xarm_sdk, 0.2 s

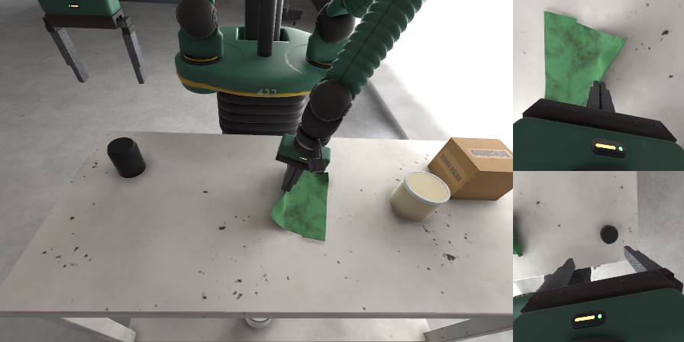R 340 -345 279, 0 0 -100, 0 -100 0, 110. L 445 48 46, -5 -15 -99, -27 -95 16, 2. Base. Camera 834 -67 531, -67 5 -74, 3 100 4
right.set_servo_cartesian([339.7, -345.1, 279.0, -179.8, 0.1, 0.0])
right.set_gripper_position(850)
left.set_servo_cartesian([445.5, 47.5, 45.6, 170.7, 0.2, -15.9])
left.set_gripper_position(15)
base.move(0.0, 0.0, 0.0)

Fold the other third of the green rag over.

right.set_servo_cartesian([340.0, -344.8, 279.1, -179.9, 0.1, 0.0])
left.set_servo_cartesian([452.7, 71.8, 54.7, 160.4, 0.1, -16.0])
left.set_gripper_position(1)
